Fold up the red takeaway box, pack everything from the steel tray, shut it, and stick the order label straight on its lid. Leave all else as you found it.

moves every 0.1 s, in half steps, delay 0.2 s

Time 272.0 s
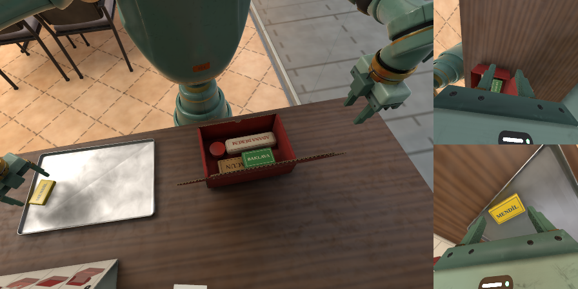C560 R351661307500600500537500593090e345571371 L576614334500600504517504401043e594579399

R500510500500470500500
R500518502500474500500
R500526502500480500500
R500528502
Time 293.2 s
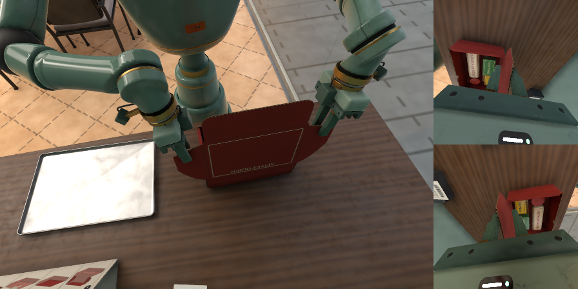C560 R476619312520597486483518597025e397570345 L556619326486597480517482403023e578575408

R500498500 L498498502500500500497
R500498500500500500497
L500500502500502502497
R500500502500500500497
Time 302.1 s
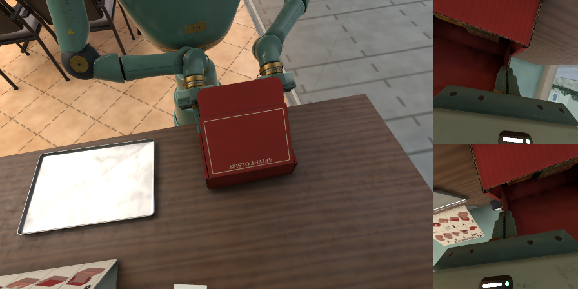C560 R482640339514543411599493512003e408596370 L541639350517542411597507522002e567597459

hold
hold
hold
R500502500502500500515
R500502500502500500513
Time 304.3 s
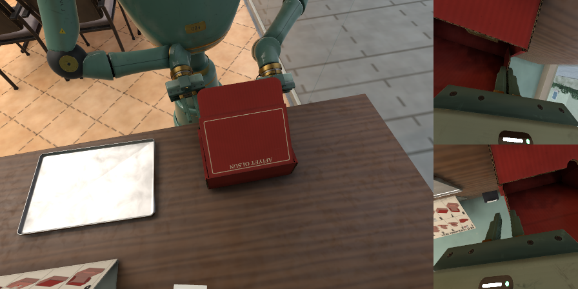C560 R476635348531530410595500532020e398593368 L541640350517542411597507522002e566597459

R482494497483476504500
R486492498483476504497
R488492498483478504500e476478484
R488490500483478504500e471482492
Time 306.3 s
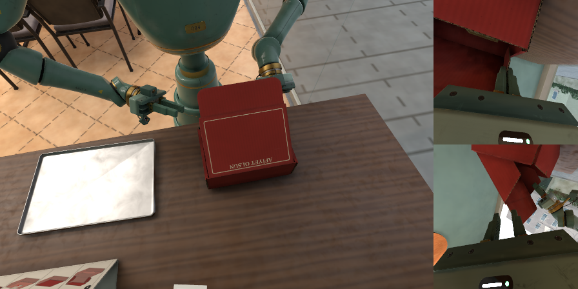C560 R468624349592495462535550579025e374570356 L541640350518542411597507522002e566597459

R507490505483476504500e493484493
R508490503483476506504
R508490503483476506500
R508490503483476504497
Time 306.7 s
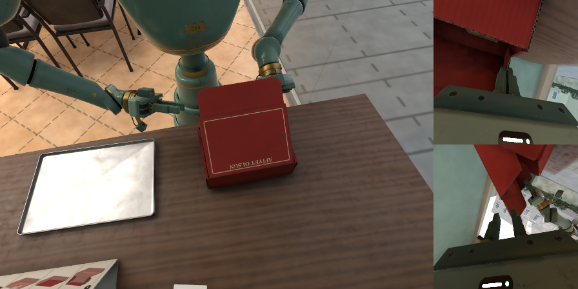C560 R469622349598495480519561577029e374566354 L541640350518542411597507522002e566597459

R510490503483476504500e509482483
R512490502483476504500e506486489
R512490502483476504500
R512492502485476504500
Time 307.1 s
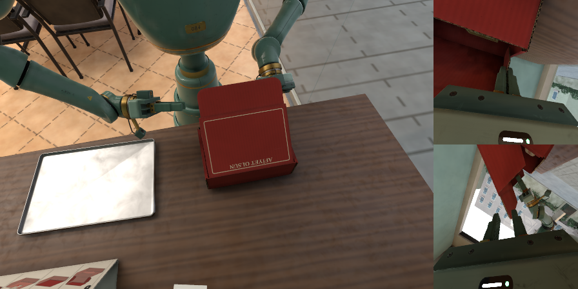C560 R471620350600496498504571571026e375563351 L541640350517542411597507522002e566597459

R512494502487478504500
R510496501489484504500
R506496501491488503500
R504496501494492501500
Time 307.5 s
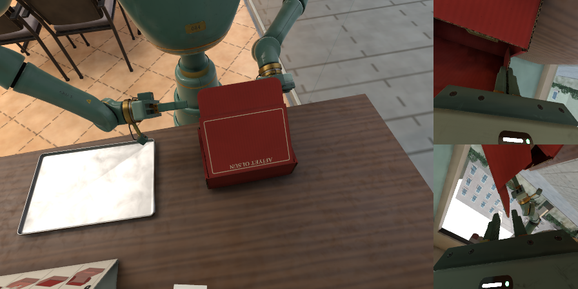C560 R474619350599500514491577563026e379559347 L541640350517542411597507522002e566597459

hold
hold
hold
R506500503
R512500504500500500503
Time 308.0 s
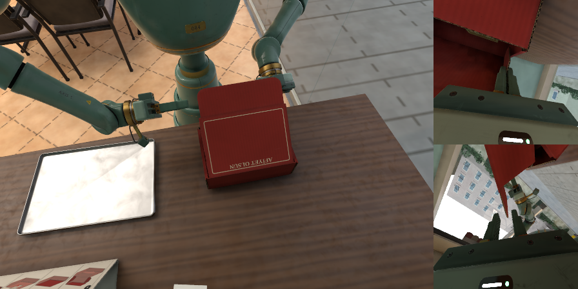C560 R474619350598500518489579560026e380558346 L541640350517542411597507522002e566597459

R518498505498500500500
R523498506496500499497
R526498504
R526498504498500500497
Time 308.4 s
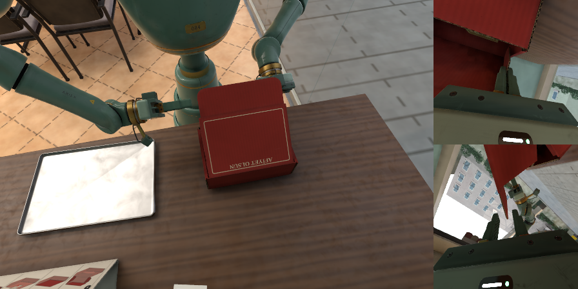C560 R478619351598500518489580559026e382559345 L541640350518542411597507522002e566597459

R525500506
R523500506498500500500
R519500505496500499500
R514500502
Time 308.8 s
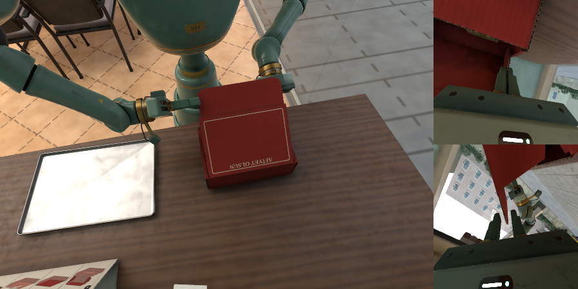C560 R483619352598500518489580558023e385560344 L541640350517542411597507522002e566597459

R508500501
R502500500500502500503
hold
R500498502500500500497
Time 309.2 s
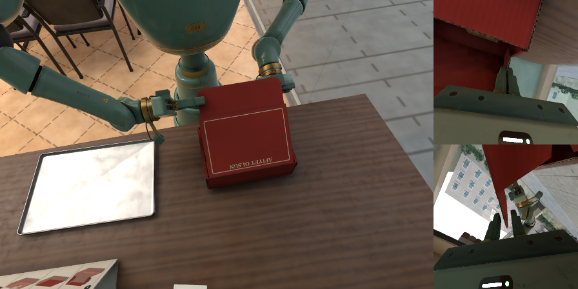C560 R485619352598500517490581557026e387561344 L541640350517542411597507522002e566597459

hold
R500500500500500500497
R500500500
hold
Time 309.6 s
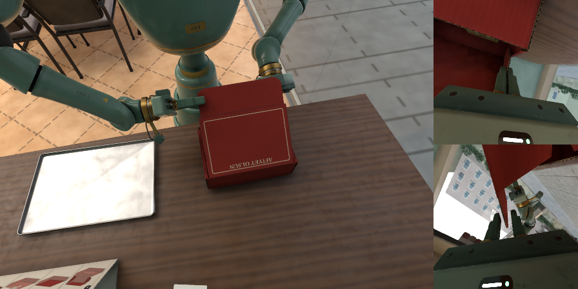C560 R485619352599500517490581557020e387561344 L541640350517542411597507522002e566597459

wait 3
R500500500
hold
R500500500
hold
R500500500
R500500500500500500494
hold
R500500500500500500495
hold
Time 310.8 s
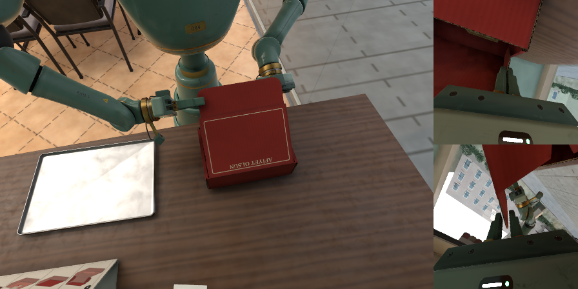C560 R485619352599500517490581557014e387561344 L541640350517542411597507522002e566597459

R500498502500500500497
hold
R500500502500500500497
hold
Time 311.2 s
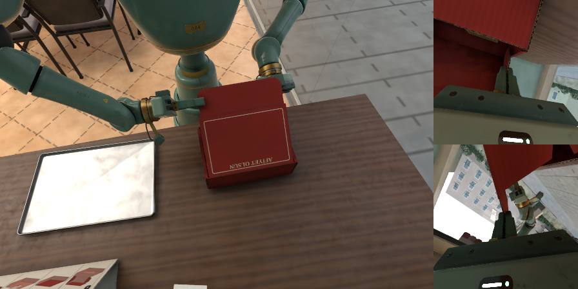C560 R485619352599500517490581557003e387561344 L541640350517542411597507522002e566597459

hold
R500500502500498500504
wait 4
L502500500500500500514
hold
hold
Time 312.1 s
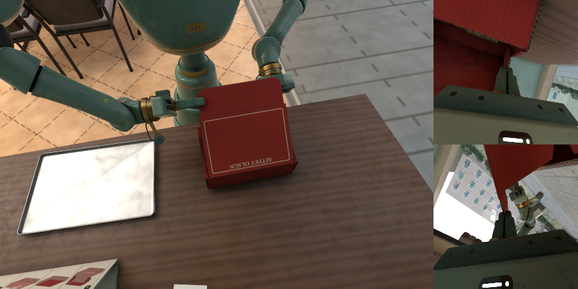C560 R485619352599500517490582557002e387561344 L541640350517542411597507522002e567597459

hold
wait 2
L497498506
L494494511
L493490521
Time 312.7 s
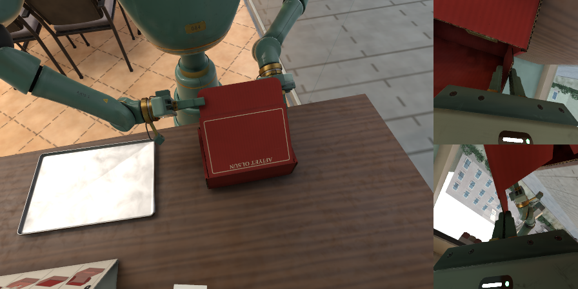C560 R485619352599500517490582557002e387561344 L541640350517542411597507522016e566597459

L491488531e509492522
L493486533
L498486528
L509484520504500501503
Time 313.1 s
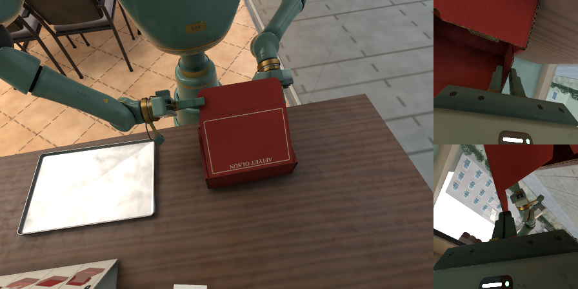C560 R485619352598500518490582557002e387562344 L540638355517542411597507522016e568595464

L524486514510500501500
L535488509516502502497
L537488508518502503500
L532488505520500503497
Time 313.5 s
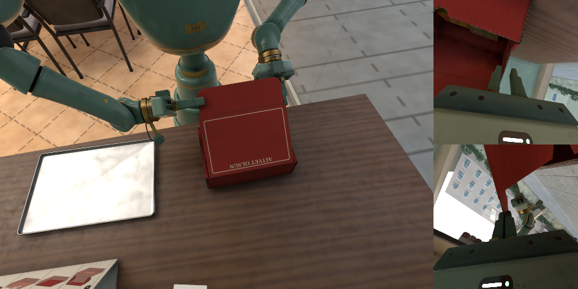C560 R485619352598500518490582557002e387562344 L543635359517547413597507522018e574591465

L524486500524500504500
L519482497526502504497
L517478494528502504500e536474461
L513478494526502504500
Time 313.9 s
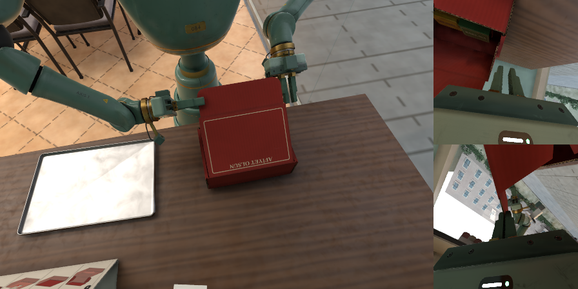C560 R485619352598500518490582557002e387562344 L549633360515558420597506523013e579587463

L509480493524502504500
L507482495520502503500
L505484497514502502500
L502490498508500501503
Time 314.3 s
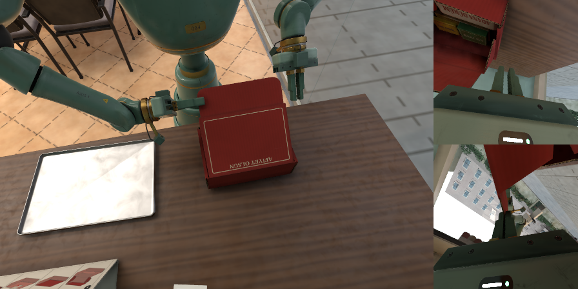C560 R485619352598500518490582557002e387561344 L552628359512574434598504522010e586582454

L500496498504500501503
L500498500502500500497
L500500500500500500497
hold
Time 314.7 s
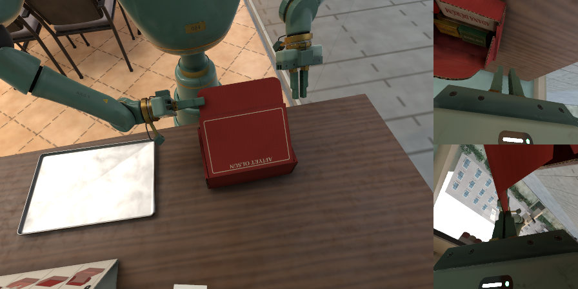C560 R485619352598500518490582557002e387561344 L552626358511578438598504521007e587581452

hold
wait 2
R502502502496500499500 L498496500502500500497
R502502502492500499500 L498492498506500501500
R501504504488500498500 L499488496508500501500
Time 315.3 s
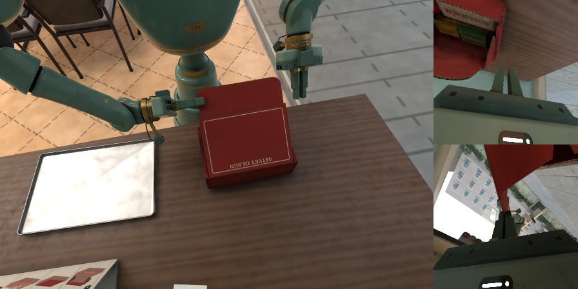C560 R485619352598500518490582557002e387561344 L552626358511577438598504521010e587581452

R501506506482500497500 L497486493512502502504
R499508506476500496500 L495484491514502502500
R499508504474500496500 L493482491516500502500
R499508504472500496500 L489482490516500502500
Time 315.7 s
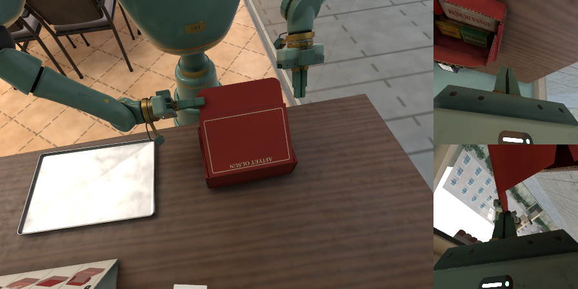C560 R485620353598500517492588547002e387563345 L551623357509582443598503521005e587582447

R501510504472500496500 L487484490516502500500
R501510504472500496500 L487488490518502501500
R501510504470500496500 L489488490518500503500
R500510502470500496500 L489490492516500502500
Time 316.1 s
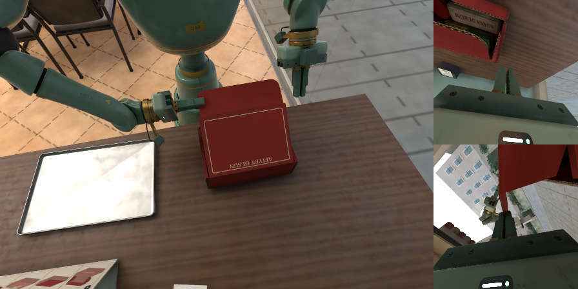C560 R485622354598500518495595530002e387565346 L549620355508588454598502520005e585583438

R500510502472500496500 L487492494516502502500
R502510500472500496500 L485494494514502502500
R502510500470500496500 L484498496512502502500
R502510500470500496500 L484500496512500502500
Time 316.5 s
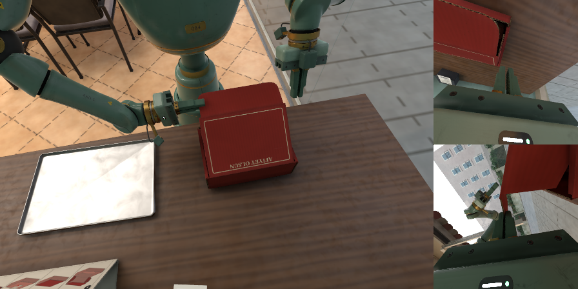C560 R485624355598500518498599510002e387567347 L546618353506593464598502520005e583583430

R500510500472500496500 L482500495510500501500
R500510500472500496500 L481500493508502501500
R500510500472500496500 L479500493508502499504
R500510498470500496500 L477500494510500499504
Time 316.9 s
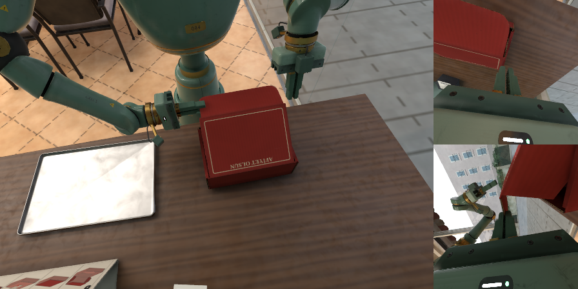C560 R485626355598500518501600492002e387569348 L543618352504596471598501520005e582583425

R500510498470500496500 L474500496510500501497
R501508496472500496500 L472500496508500503500
R500508498472500496500 L474502496508500501500
R501510496472500496500 L474502496508502501500
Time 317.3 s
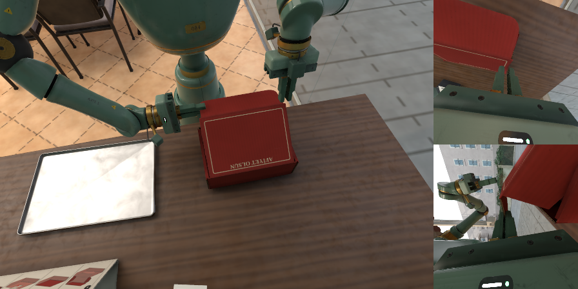C560 R485629354598500518505595470002e388571349 L538618350504598479598501519008e578583417

R501510496470500496500 L475502494508500501500
R501510496472500496500 L475502494510500501500
R501510496472500496500 L475502492510500501500
R501508496472500496500 L475502494508502501500
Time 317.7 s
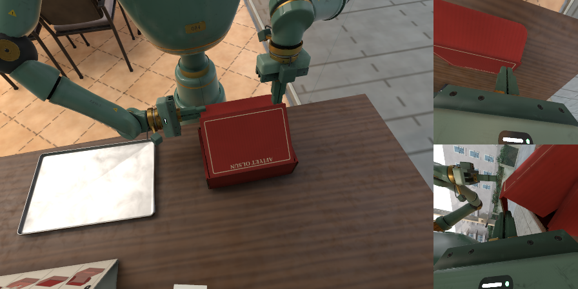C560 R485631353598500518509587451002e389573350 L532619349503599485598500519001e574582411

R501508496472500496500 L477502494506502501500
R503508494472500496500 L478502497506500501500e480504483
R503508494472500496500 L478502497506500501500
R503506492472500496500 L476504496506500501500
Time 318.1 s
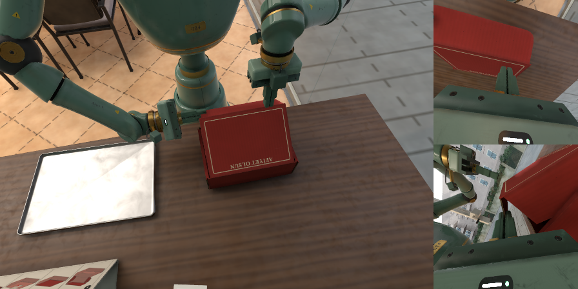C560 R485633352598500518512575435002e390575351 L527620347502600491598500518001e570582406

R503506492472500496500 L476506496506500501500
R503508492472502496500 L476508498506500501500
R501508494472502496500 L478508499506500501500
R501506494474500496500 L480508499
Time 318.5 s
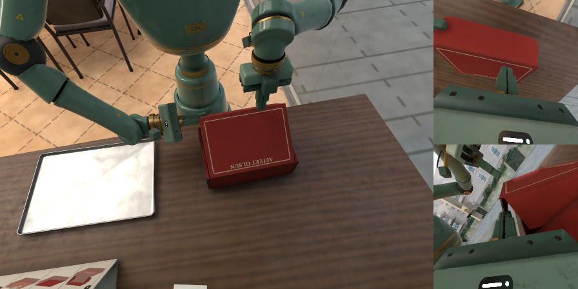C560 R486635351598500518514560422002e391576352 L522621346501600495598500518001e566582403

R501504496478500497500 L482506497504500503500
R500504498484500498500 L486504500
R500504498488500498500 L492502501502500500500
R500502500492500499500
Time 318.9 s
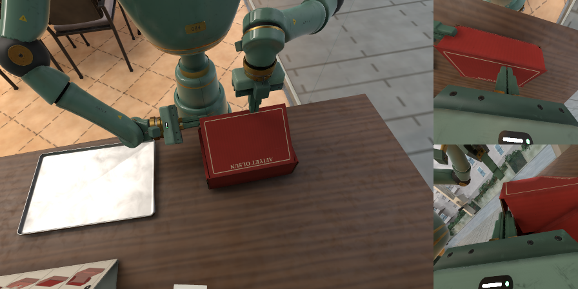C560 R486636350598500518516546413002e391577353 L518623346500600499598500518001e563582401

hold
hold
R500500500496500499500 L498502500
R500500500494500499500
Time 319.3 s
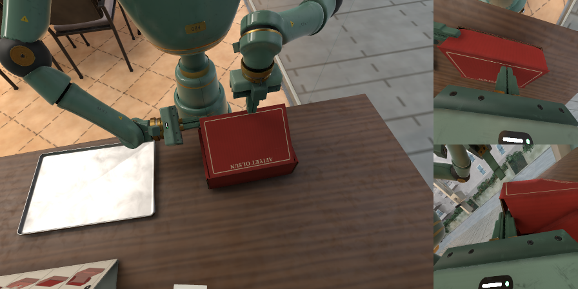C560 R486636349598500518516543411002e392578353 L517623346500600499598500518001e563582400

R500504498492500499500 L500504500500502500500
R500506498490500499500 L500506500
R501508496488502498500 L498508500
R501508496488502498500 L498508500
